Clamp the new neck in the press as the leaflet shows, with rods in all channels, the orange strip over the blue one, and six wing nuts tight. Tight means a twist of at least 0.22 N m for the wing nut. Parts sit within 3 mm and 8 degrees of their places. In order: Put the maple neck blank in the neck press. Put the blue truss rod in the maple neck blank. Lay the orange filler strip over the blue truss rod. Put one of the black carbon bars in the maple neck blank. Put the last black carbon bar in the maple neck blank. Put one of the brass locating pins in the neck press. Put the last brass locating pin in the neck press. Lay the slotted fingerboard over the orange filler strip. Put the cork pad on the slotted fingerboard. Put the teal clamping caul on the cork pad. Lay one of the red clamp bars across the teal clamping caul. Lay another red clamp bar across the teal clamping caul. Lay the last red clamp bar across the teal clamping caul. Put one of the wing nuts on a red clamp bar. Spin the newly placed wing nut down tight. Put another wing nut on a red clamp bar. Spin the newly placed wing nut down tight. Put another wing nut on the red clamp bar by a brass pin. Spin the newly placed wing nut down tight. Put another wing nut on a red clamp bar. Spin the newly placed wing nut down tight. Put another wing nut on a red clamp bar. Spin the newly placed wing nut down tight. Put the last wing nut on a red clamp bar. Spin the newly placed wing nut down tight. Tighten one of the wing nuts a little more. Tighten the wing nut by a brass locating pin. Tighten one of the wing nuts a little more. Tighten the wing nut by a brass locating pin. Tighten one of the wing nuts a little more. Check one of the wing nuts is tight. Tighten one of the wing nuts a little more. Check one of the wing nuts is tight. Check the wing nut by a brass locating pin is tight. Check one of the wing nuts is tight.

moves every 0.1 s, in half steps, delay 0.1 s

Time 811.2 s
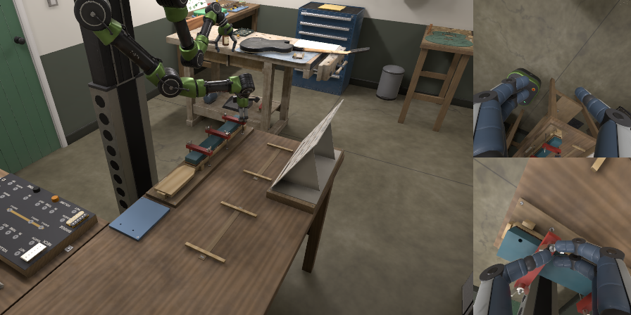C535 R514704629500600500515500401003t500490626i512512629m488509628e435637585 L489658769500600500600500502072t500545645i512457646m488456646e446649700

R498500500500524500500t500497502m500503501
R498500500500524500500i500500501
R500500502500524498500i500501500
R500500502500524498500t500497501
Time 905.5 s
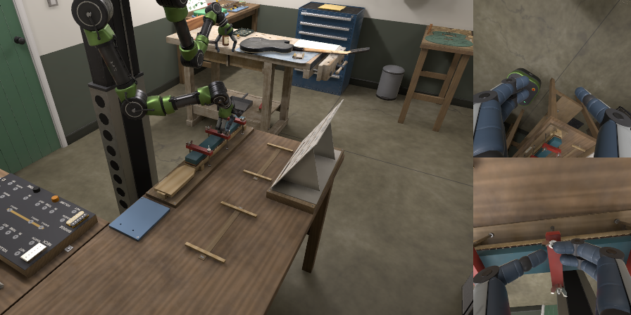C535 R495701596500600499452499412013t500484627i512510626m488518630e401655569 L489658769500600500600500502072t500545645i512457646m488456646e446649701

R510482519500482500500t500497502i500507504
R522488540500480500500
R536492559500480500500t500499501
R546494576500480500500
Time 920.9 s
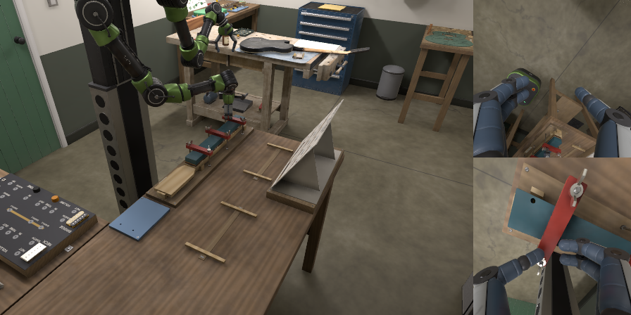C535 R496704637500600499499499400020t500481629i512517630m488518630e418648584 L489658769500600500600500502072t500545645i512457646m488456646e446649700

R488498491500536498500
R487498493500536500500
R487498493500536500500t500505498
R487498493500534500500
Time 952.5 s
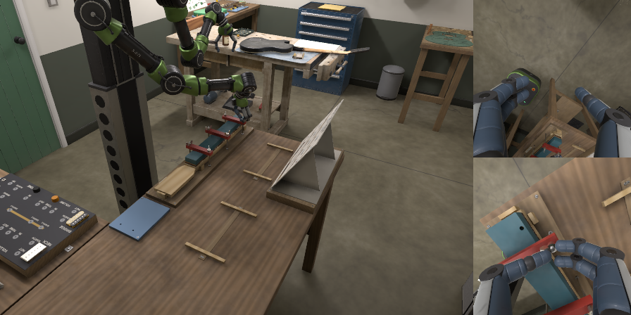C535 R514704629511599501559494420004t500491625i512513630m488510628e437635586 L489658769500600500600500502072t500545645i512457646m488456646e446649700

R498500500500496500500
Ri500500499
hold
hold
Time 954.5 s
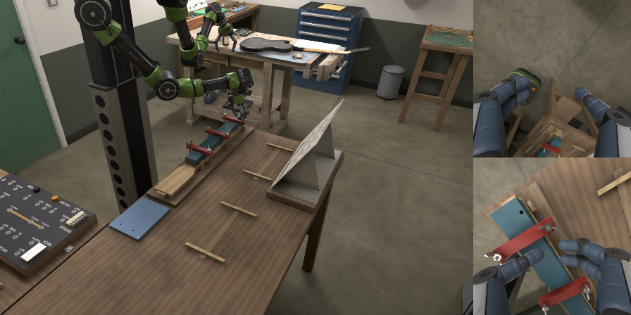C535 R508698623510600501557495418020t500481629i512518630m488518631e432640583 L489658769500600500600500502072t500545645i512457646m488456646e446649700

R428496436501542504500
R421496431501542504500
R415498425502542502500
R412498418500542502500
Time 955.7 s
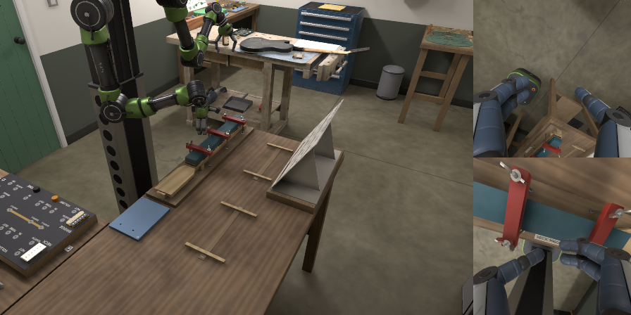C535 R468697586504600498487498401020t500481629i512518630m488518631e381658567 L489658769500600500600500502072t500545645i512457646m488456646e446649701

R435504442502540502500
R444506450502542502500
R453506456502542502500
R464508467502542502500
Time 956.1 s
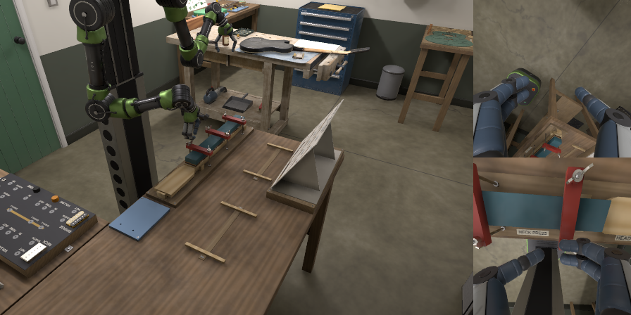C535 R457698576502600498464499407020t500481629i512518630m488518631e367657567 L489658769500600500600500502072t500545645i512457646m488456646e446649701

R474510478502540502500
R484508488500528502500
hold
R497502497
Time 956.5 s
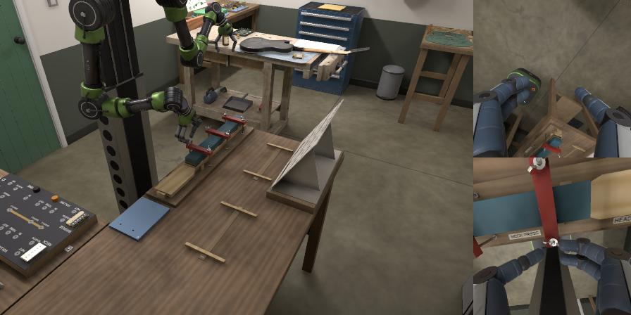C535 R453699573500600499446499416020t500481629i512518630m488518631e359656569 L489658769500600500600500502072t500545645i512457646m488456646e446649701

hold
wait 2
R498500498500502500500
R497504497500504500500
R497508497
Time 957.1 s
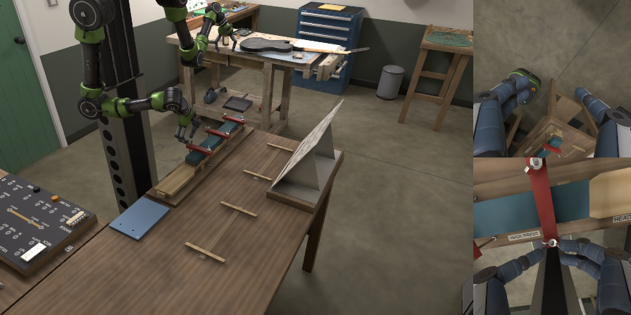C535 R453699572500600498445499417020t500481629i512518630m488518631e359656569 L489658769500600500600500502072t500545645i512457646m488456646e446649701

R496510499
R496512499500502498500
R498514500
R498514498
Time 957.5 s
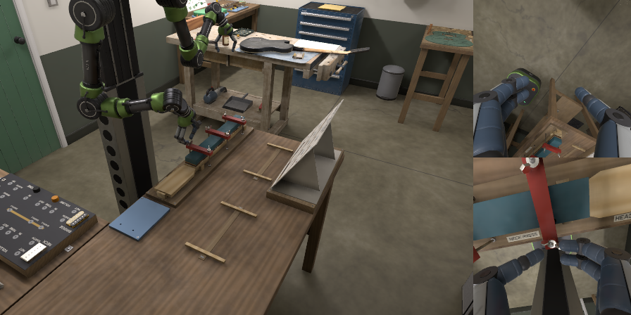C535 R453701572500600498443499418020t500481629i512518630m488518631e358656569 L489658769500600500600500502072t500545645i512457646m488456646e446649701

R498514498
R498512498
hold
hold
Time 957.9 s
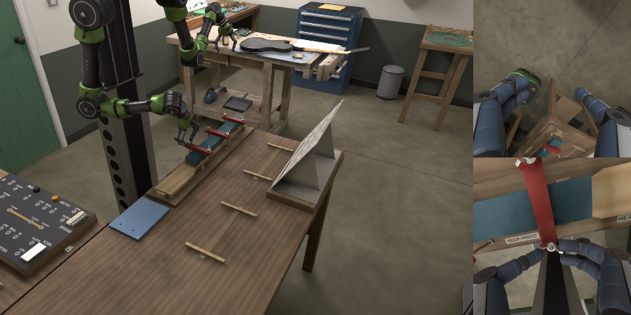C535 R453703572501600498443499418020t500481629i512518630m488518631e357656569 L489658769500600500600500502072t500545645i512457646m488456646e446649701

hold
Rt500501500m500499500
R498500498500496500500t500502499i500499500m500498499
R498500498500490500500t500508496i500494498m500494497
R498500498500486500500t500503498i500498499m500498499
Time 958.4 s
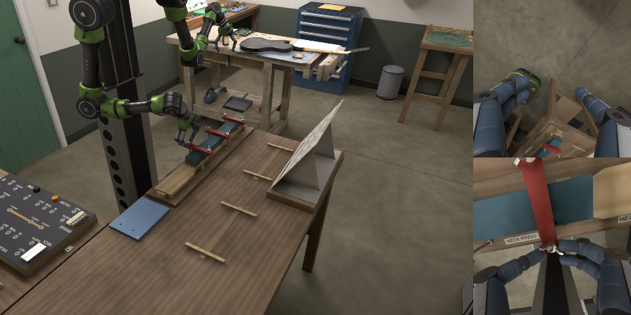C535 R453704572501600499444499417018t500482629i512517630m488517630e357656569 L489658769500600500600500502072t500545645i512457646m488456646e446649701

R501500496500484500500t500508495i500494497m500494497
R501500496502484500500t500500501i500499500m500499501
R498500498502486500500t500505498i500496499m500496499
R498498498500486500500t500496504i500502502m500503502
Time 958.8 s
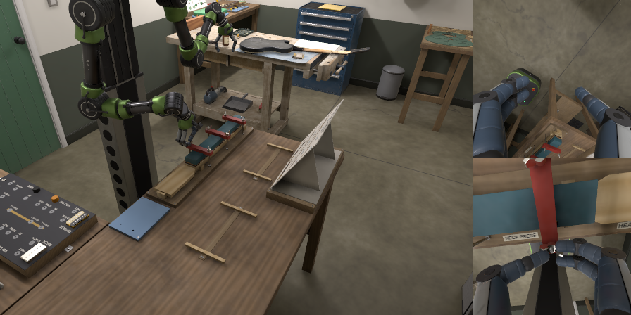C535 R453704572501600499452499412008t500487626i512513628m488513629e359656569 L489658769500600500600500502072t500545645i512457646m488456646e446649701

R498498498500488500500t500495504m500503502
R498500498500488500500t500494505i500503502
R498500498500488500500t500497502
R498500498500488500500t500499500m500502501
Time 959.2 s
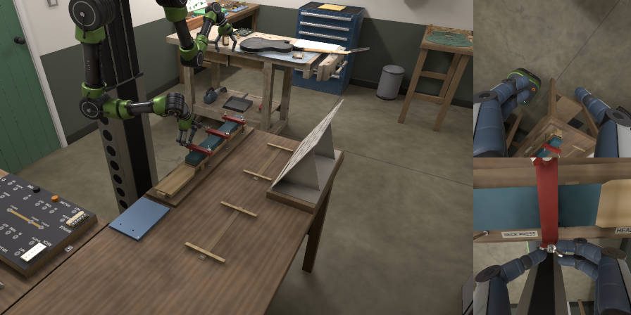C535 R453704572501600499458499409014t500483630i512514630m488514630e360656569 L489658769500600500600500502072t500545645i512457646m488456646e446649701

R498500498500488500500t500501499
R500500498500488500500
R500500498500488500500m500501501
R498500498500488500500
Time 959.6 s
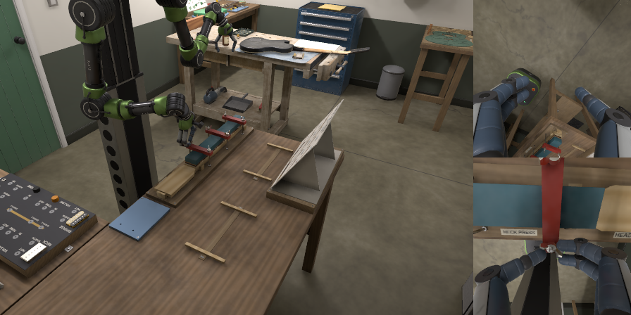C535 R453704572501600499465499406015t500483630i512515630m488516631e361656569 L489658769500600500600500502072t500545645i512457646m488456646e446649701

R498498498500488500500
R498500498500488500500
R498500500500488500500m500499500
R498500498500488500500
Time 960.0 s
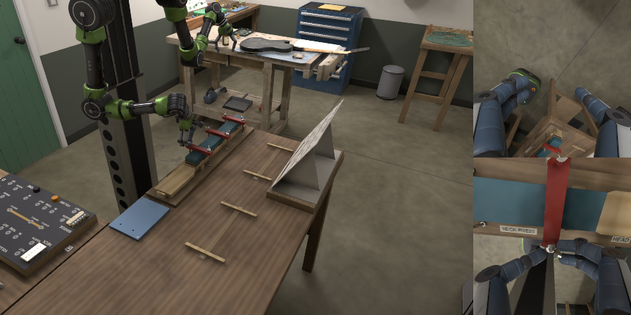C535 R453704572501600499471499404015t500484630i512515630m488516631e363657569 L489658769500600500600500502072t500545645i512457646m488456646e446649701

R498500498502488500500
R498500498502490500500m500499499
Rm500499499
hold
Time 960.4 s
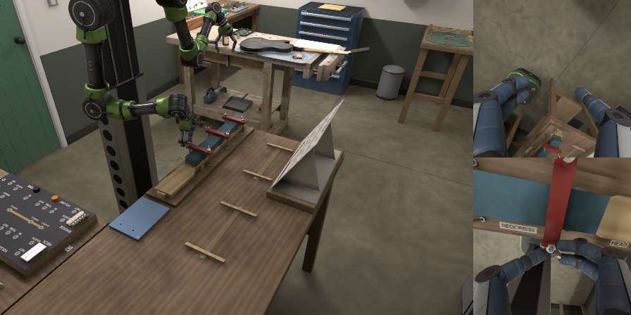C535 R453704571501600499477500403015t500484630i512515630m488516631e364657569 L489658769500600500600500502072t500545645i512457646m488456646e446649701

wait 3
R495500497m500499500
R491500496
R485500494
R485500493
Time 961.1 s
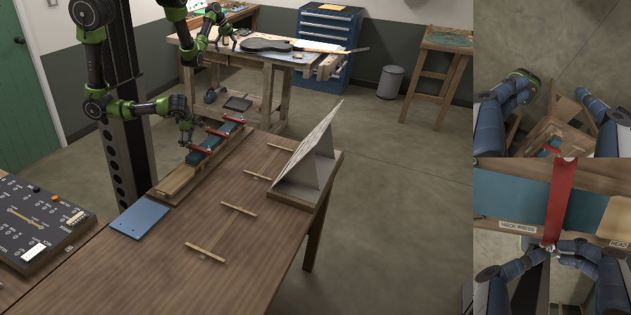C535 R453704571501600500478500402014t500484630i512515630m488515631e364657569 L489658769500600500600500502072t500545645i512457646m488456646e446649701

R485500493
R486500491
R488500489
R491498486
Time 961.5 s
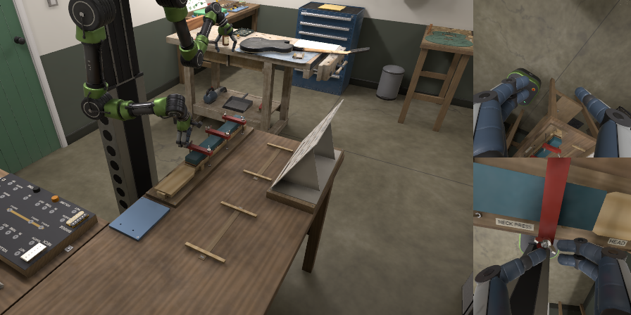C535 R450704570501600500478500402014t500484630i512515630m488515631e362656570 L489658769500600500600500502072t500545645i512457646m488456646e446649701

R495498487
R499498487
R500500490
R502500490
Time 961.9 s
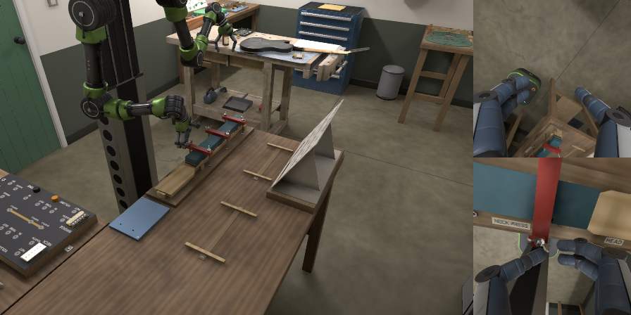C535 R450704568501600500478500402014t500484630i512515630m488515631e362656571 L489658769500600500600500502072t500545645i512457646m488456646e446649701

R502500492
R502500492
R504500493
R504500493t500502499
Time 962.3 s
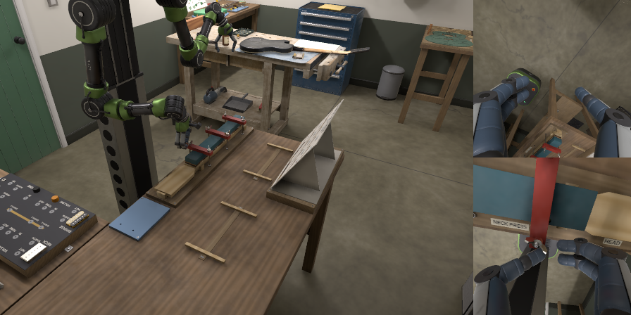C535 R450704567501600500478500402015t500482630i512515630m488515631e362657571 L489658769500600500600500502072t500545645i512457646m488456646e446649701

R504500493
Rt500503499
hold
Rt500504498
Rt500505498
hold
Rt500506498
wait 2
R504500493t500506497
R504500491
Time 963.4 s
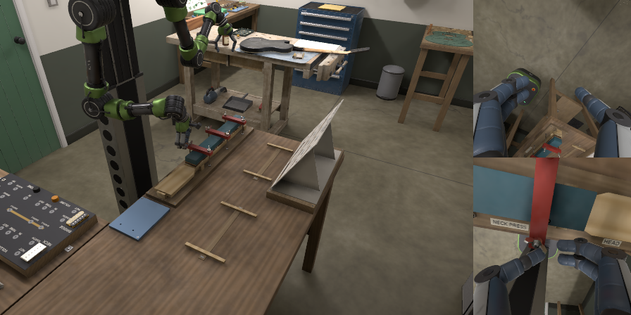C535 R450704567501600499479500402015t500483630i512515630m488515631e363657571 L489658769500600500600500502072t500545645i512457646m488456646e446649701

Rt500506497
R507500489t500507497
hold
R507502487
hold
Rt500508496
hold
hold
Rt500509496
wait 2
Rt500509495
Rt500510495
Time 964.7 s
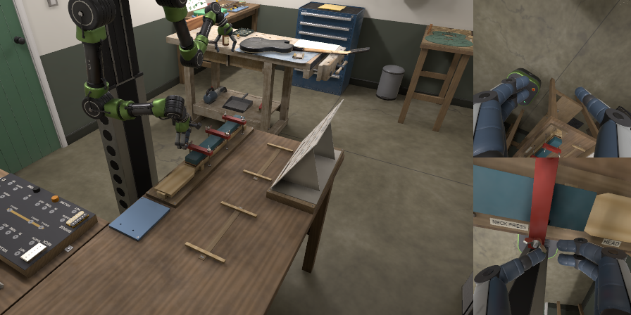C535 R450704567501600499479500402015t500482630i512515630m488515631e363657571 L488658769500600500600500502072t500545645i512457646m488456646e446649701

hold
hold
R504500493t500510495
R501500496
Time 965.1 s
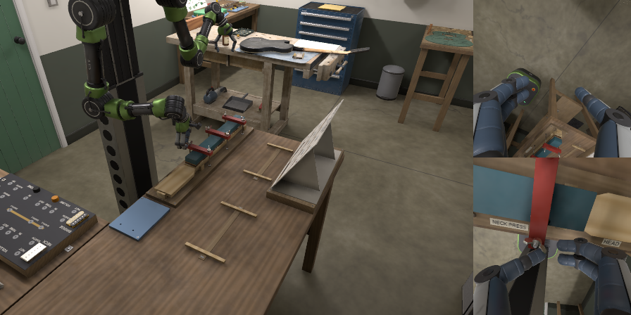C535 R450704567501600499479500402015t500483630i512515630m488515631e363657571 L489658769500600500600500502072t500545645i512457646m488456646e446649701

R498500500t500510495
R497500503500502500500
R496500507500506500500
R500498510500510500500
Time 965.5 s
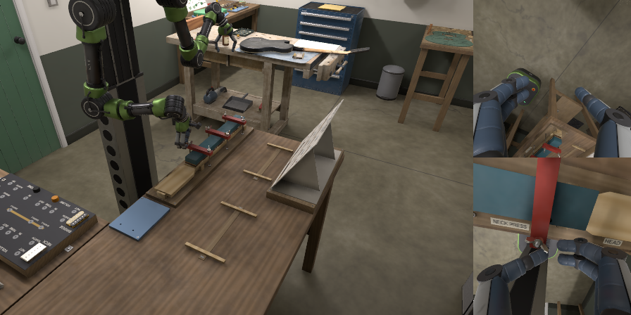C535 R450704568501600499478499402011t500487628i512515630m488515631e362656571 L489658769500600500600500502072t500545645i512457646m488456646e446649701

R507498514500514500500
R512498517500516500500t500502498
R515498516500520500500t500499500
R516498512500526500500t500497501
